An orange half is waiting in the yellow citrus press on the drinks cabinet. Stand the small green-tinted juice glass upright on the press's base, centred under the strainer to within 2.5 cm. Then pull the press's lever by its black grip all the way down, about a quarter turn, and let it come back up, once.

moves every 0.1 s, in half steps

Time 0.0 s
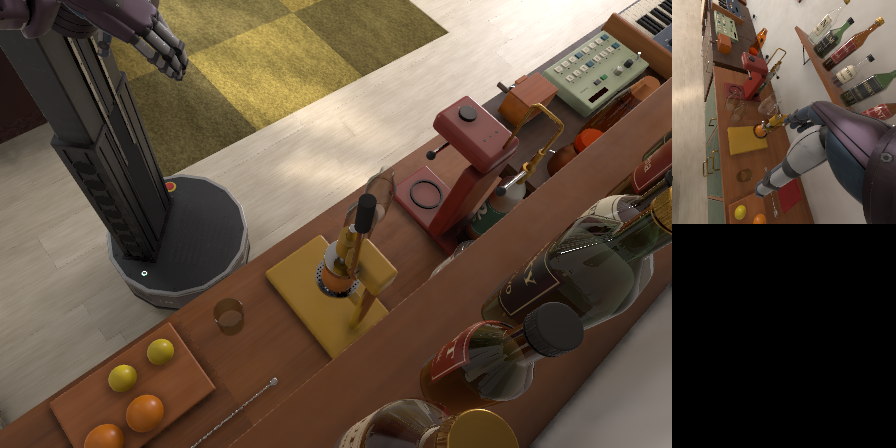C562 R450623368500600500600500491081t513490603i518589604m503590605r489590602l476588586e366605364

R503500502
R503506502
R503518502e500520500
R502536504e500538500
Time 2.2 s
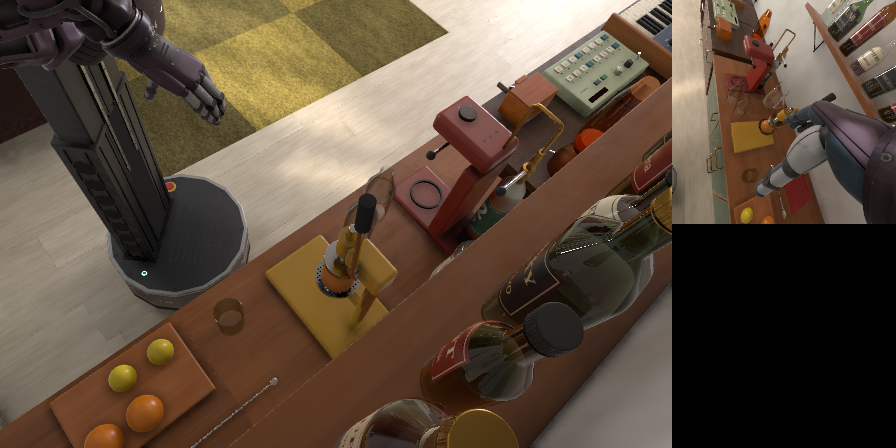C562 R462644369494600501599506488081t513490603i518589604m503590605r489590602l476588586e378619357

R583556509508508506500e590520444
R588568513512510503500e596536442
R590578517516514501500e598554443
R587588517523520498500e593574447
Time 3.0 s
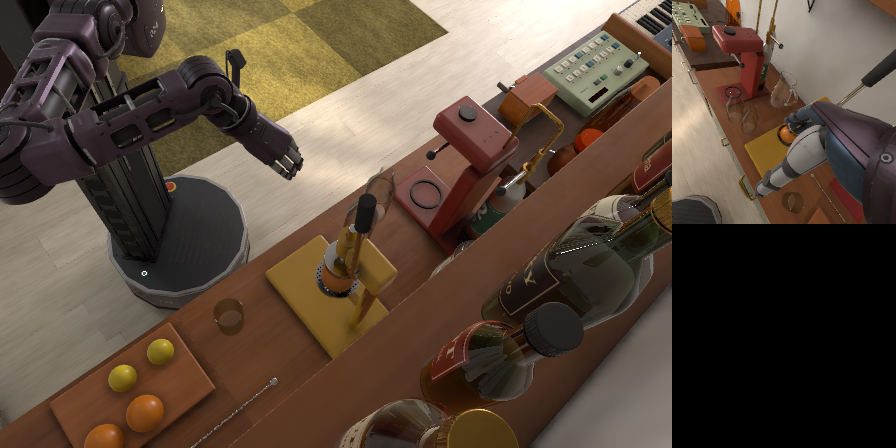C562 R493679374498594534591515462081t513490603i518589604m503590605r489590602l476588586e411643338

R535610494538552497500
R518608483538556497500e488634504
R503606473534560499500e465604513
R487604462529564500500e449586519
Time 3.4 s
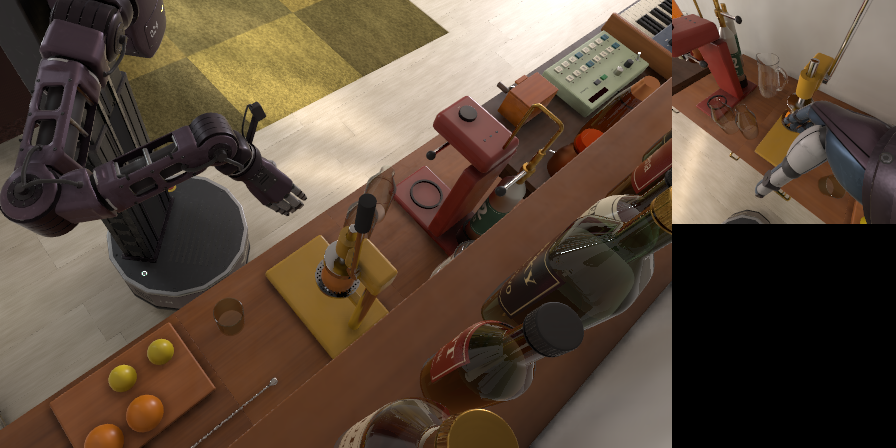C562 R497699370517583554572527436081t513490603i518589604m503590605r489590602l476588586e411668338

R474598456526564501500e442590526
R464584452521558502500e438572528
R461574455515552503500e440556529
R457562460511546502500e445542528
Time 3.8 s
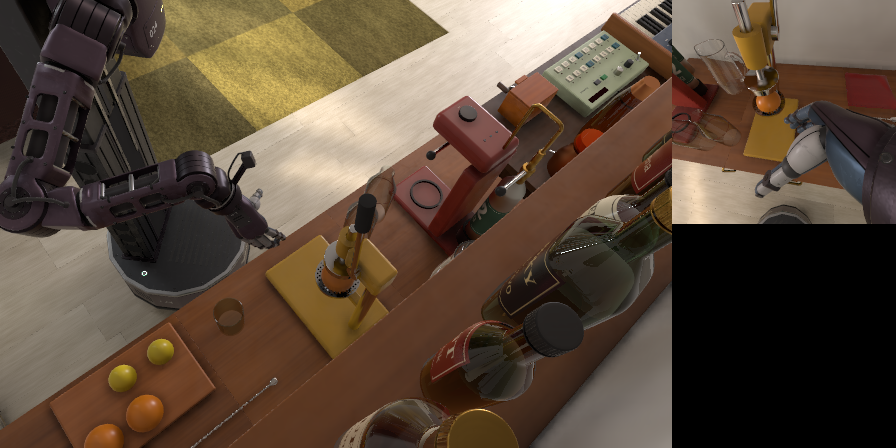C562 R490715360537575554543538418081t513490603i518589604m503590605r489590602l476588586e399683344

R462548467508536503500e456528523
R471534476505526503500e467518517
R483520486503516502500e483510511
R493508496
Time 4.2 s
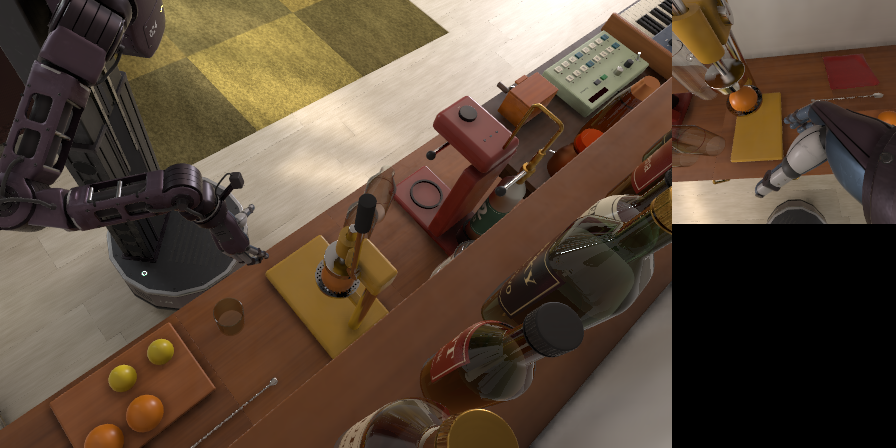C562 R485721355545574550528542414081t513490603i518589604m503590605r489590602l476588586e392688347

R500502500499502502500
hold
hold
R501500503
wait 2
R501500506
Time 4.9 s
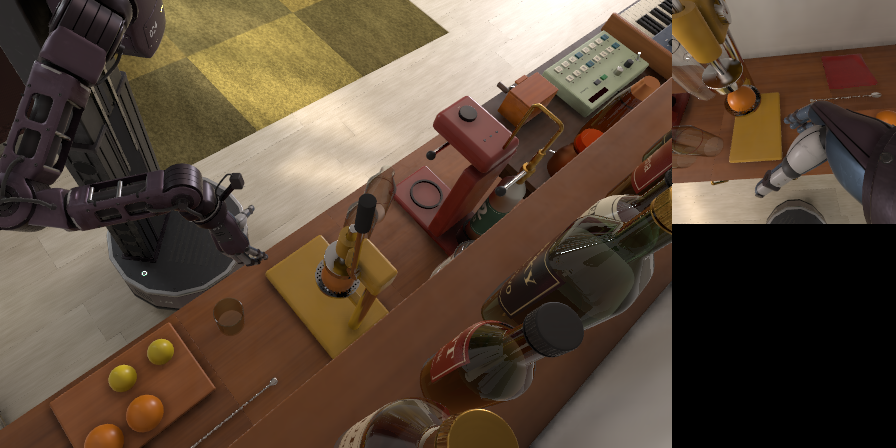C562 R485721355545574550528541413081t513490603i518589604m503590605r489590602l476588586e392688347

hold
hold
hold
R483516493493514496500
R464532486485526490500
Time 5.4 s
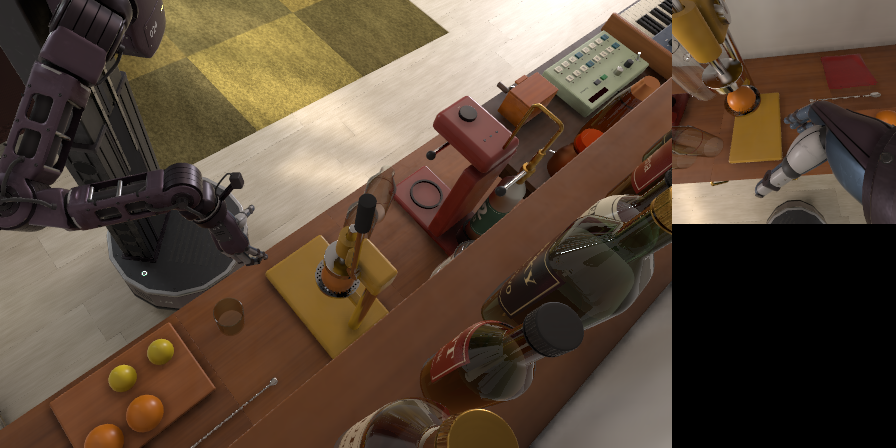C562 R485722355547575548526540412081t513490603i518589604m503590605r489590602l476588586e390689348

R450544481482534488500
R447546482480536487500
R448548480479536488500
R450548481481536489500
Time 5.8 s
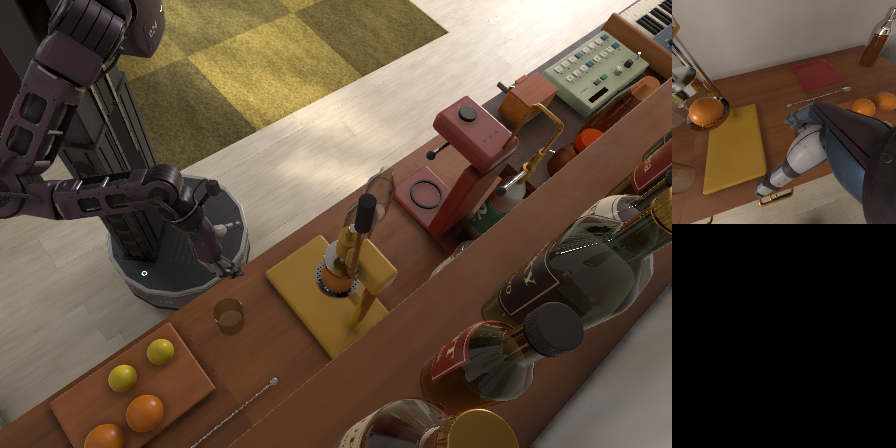C562 R475731350562574525507526404081t513490603i518589604m503590605r489590602l476588586e378700361

R451548480481536489500e457550582
R451550480479536488500e463548588
R451550480479536488500
R453548481479536488500
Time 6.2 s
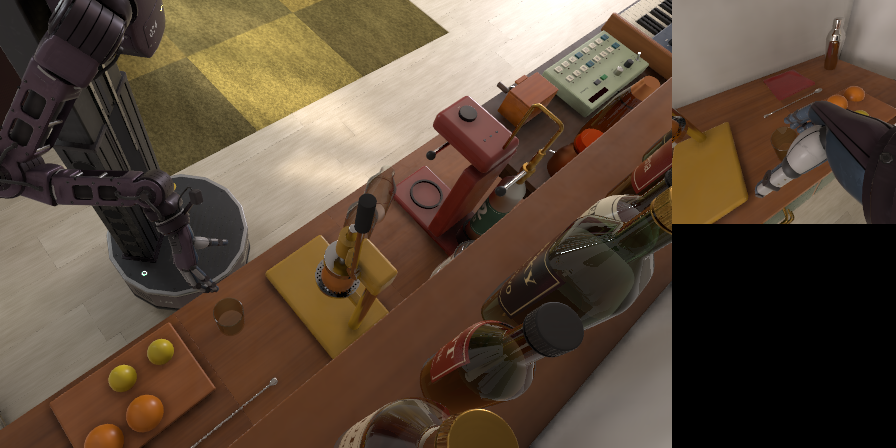C562 R465741344571571499484514402081t513490603i518589604m503590605r489590602l476588586e371710378

R453548481480536487500
R453548481480536487500
R453548481481536489500e507534587
R459544482482534491500e508522556
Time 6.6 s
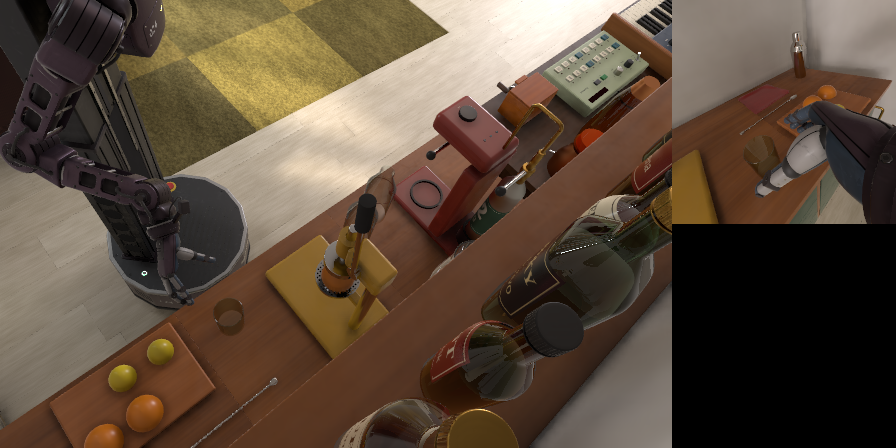C562 R455750339573563472462504408081t513490603i518589604m503590605r489590602l476588586e370719398

R476528489487522494500e507512526
R491512496e503506509
hold
hold
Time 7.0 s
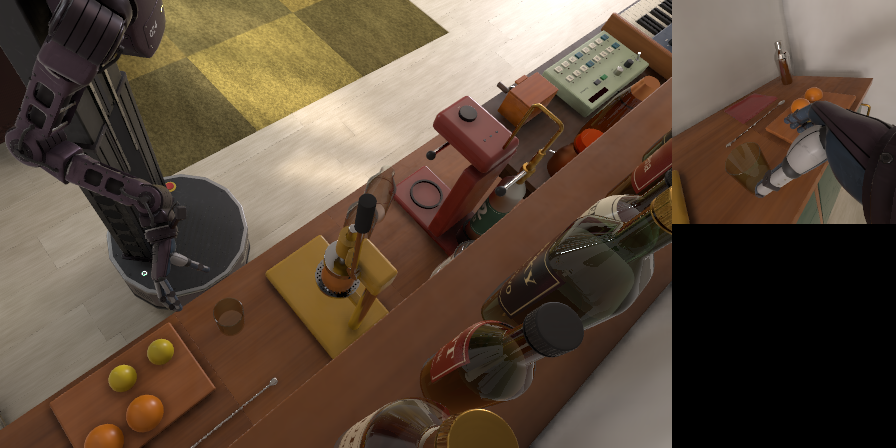C562 R452754337571559462453500412081t513490603i518589604m503590605r489590602l476588586e371720402

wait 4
R504500501
hold
hold
hold
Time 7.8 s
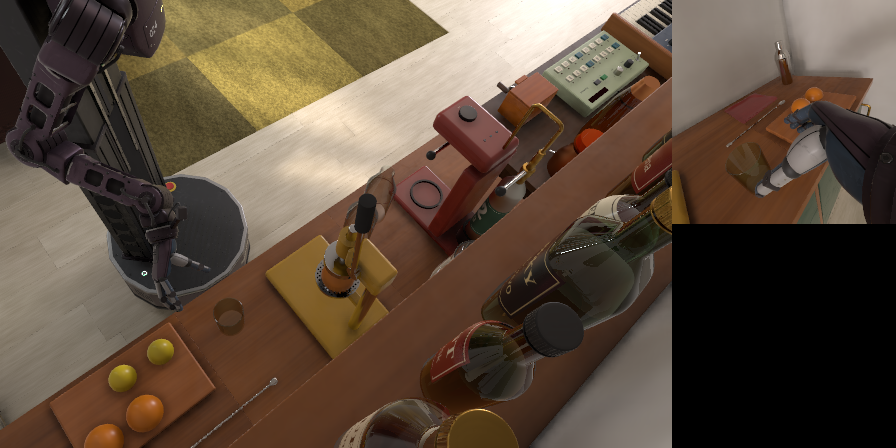C562 R452754337571559462453500412081t513490603i518589604m503590605r489590602l476588586e371720401

R516522494496500492500
R535546487491500484500
R555564479489500481500
R565568474491500482500e585540509
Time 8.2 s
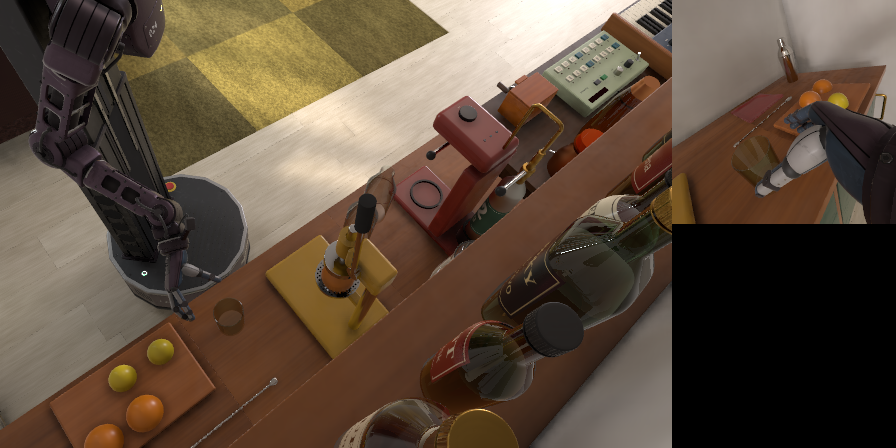C562 R459763333577549459453499412081t513490603i518589604m503590605r489590602l476588586e379725405

R568562471494500487500
R563548470
R553532475
R538520482
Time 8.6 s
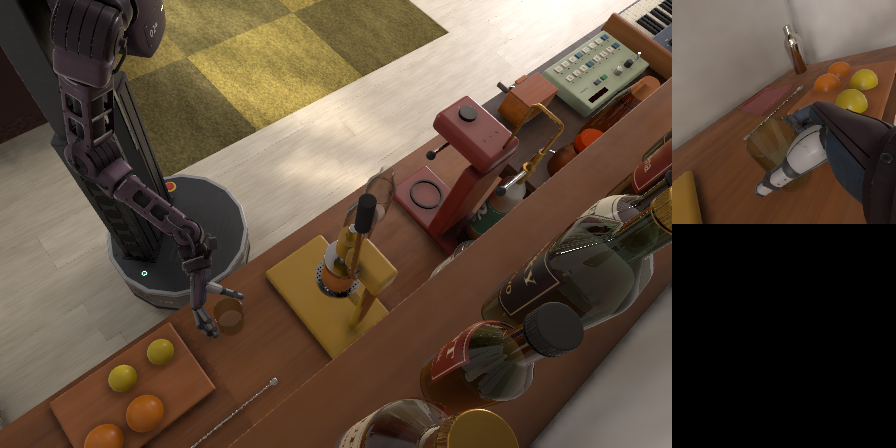C562 R471772328579545458453500412081t513490603i518589604m503590605r489590602l476588586e394731403

R520510492
hold
R502500501
hold
hold
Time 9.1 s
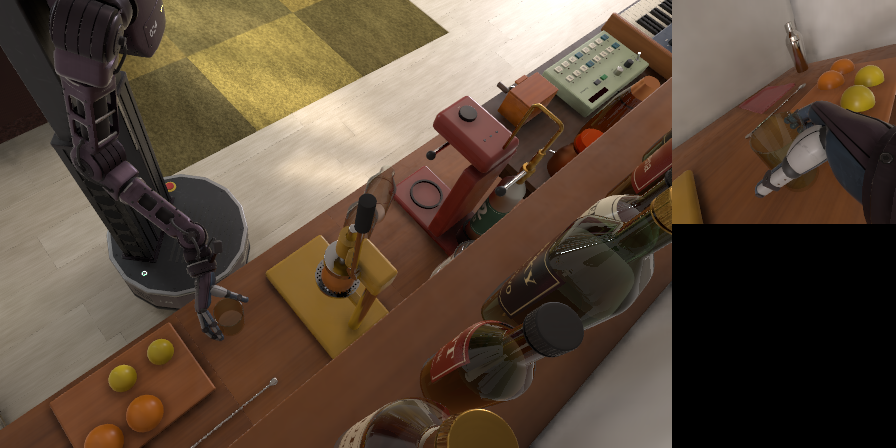C562 R473772327579545458453500412081t513490603i518589604m503590605r489590602l476588586e398731402

Rt500511501i500489501m500488500r500488500l500491504
Ri500488501
Rt500513500i500488500m500488500r500489500l500493503
Rt500511500i500489500m500488500r500489500l500492503
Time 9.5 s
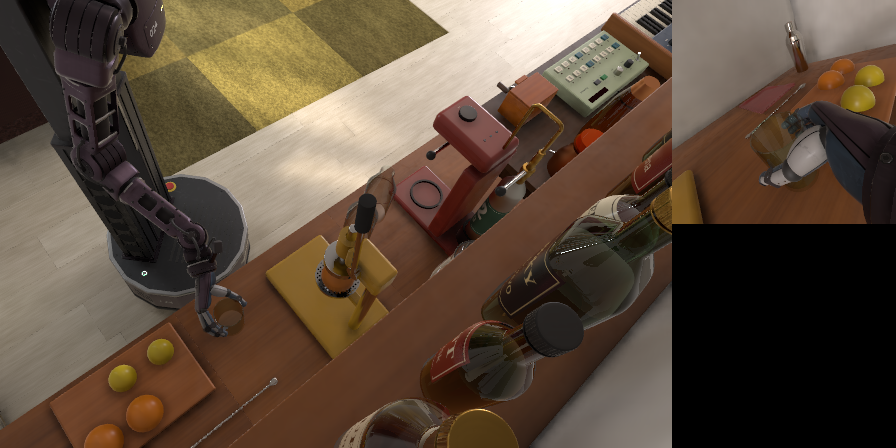C562 R473772327579545458453500412063t513501604i518576605m503578605r490578602l476579590e398731402

Rt500512500i500489500m500488500r500488500l500489502
Rt500505500i500499500m500501500r500500499l501495501
Rt500514500i500499500m500501499r500500499
Rt501522499i500496500m500499499r500499500l500502500
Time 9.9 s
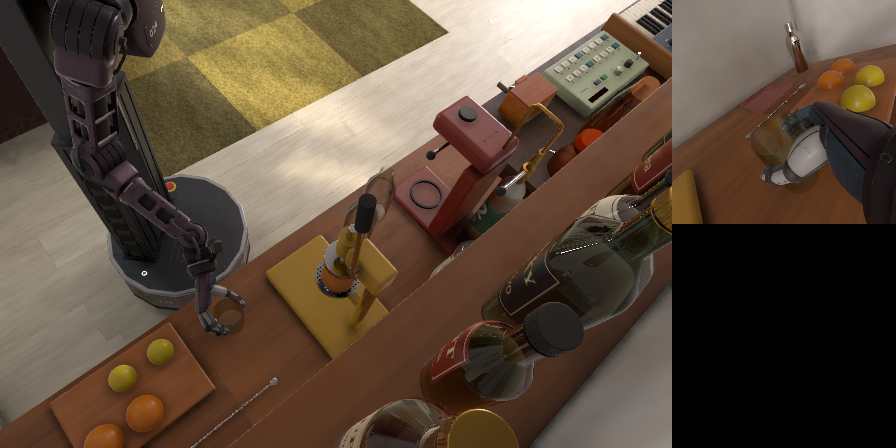C562 R473772327579545458453500412057t513504604i518573605m503575605r489575602l477572592e398731402

R501492503500498500500t501520499i500493500m500496499
R500478500500496500500t500519498i500490499m500493499l500498500
R504462501500492500500i500489500
R512452503500490500500m500493500e470488473
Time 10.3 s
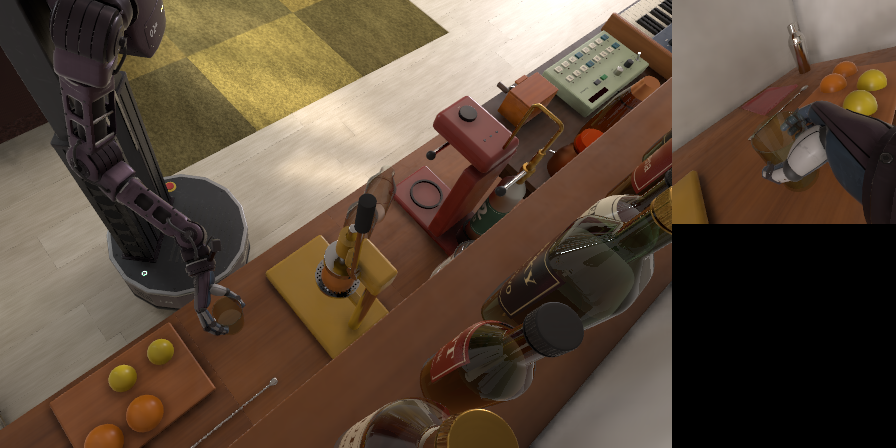C562 R473769327580545460455500411055t513506604i518573605m503575605r489575602l477571591e395730401

R533454512500486500500i500491500l500498500
R560472518499482502500
R583492524499480502500
R597502528500478500500
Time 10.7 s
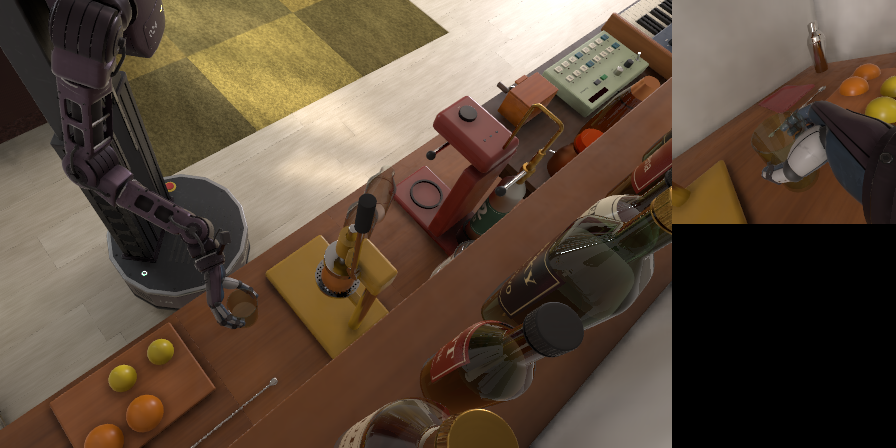C562 R483763330583546469465500406055t513506604i518572605m503575605r489575602l477571591e397730396

R597504528500478500500e558502478
R590502527500480500500e554500476
R575502524500482500500e549498480
R565502522500484500500e545498487
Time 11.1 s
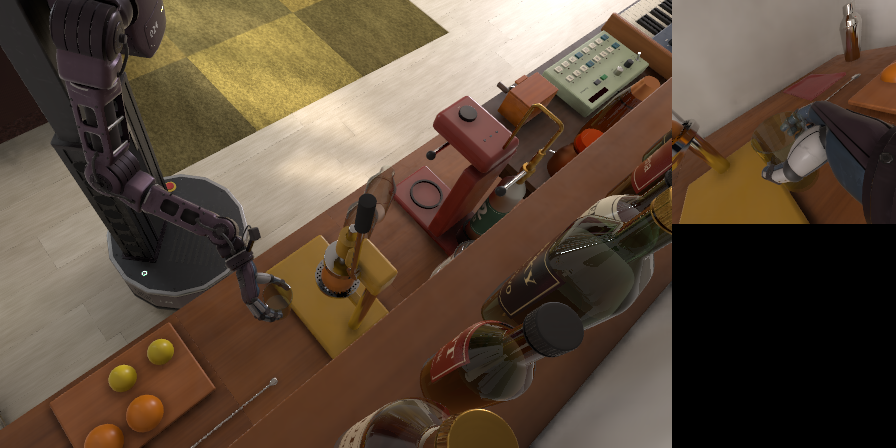C562 R501764335587545481479500402055t513506604i518572605m503575605r489575602l477571591e408730392

R545500515500490500500e533498491
R523500508
hold
R499498502
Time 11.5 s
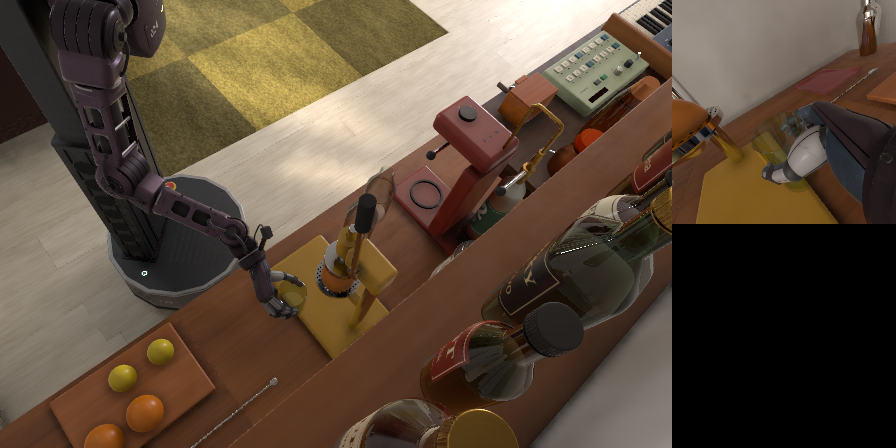C562 R507765337588545485483500401055t513506604i518572605m503575605r489575602l477571591e412730391

hold
hold
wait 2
R498498503
hold
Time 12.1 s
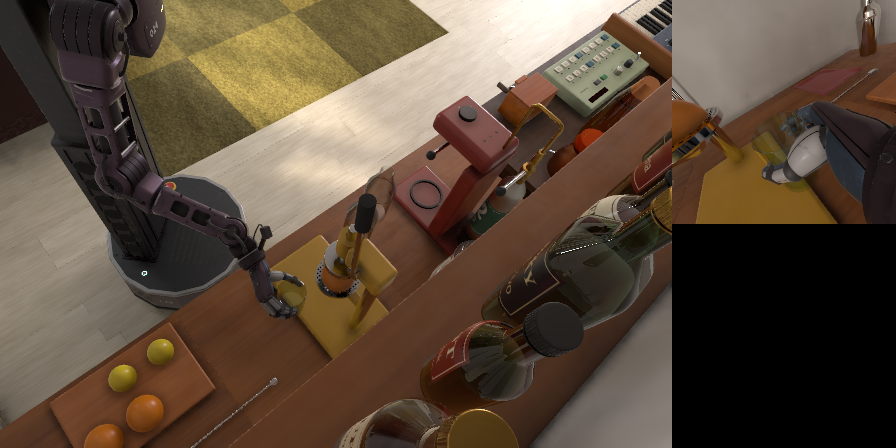C562 R507764337588545485483500401055t513506604i518572605m503575605r489575602l477571591e412730391

hold
hold
R525500509
R549502516
R571502523
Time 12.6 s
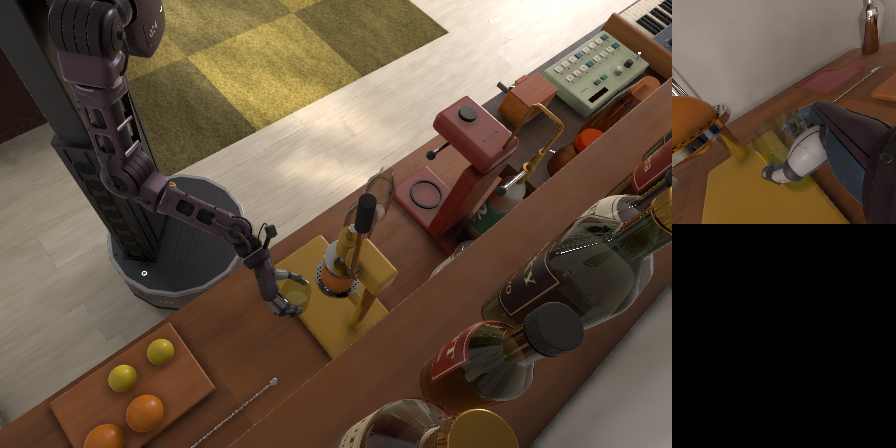C562 R511765339588545485483500401055t513506604i518572605m503575605r489575602l477571591e416730393

R577502525
R574502523
R566500520e566488505
R553504518
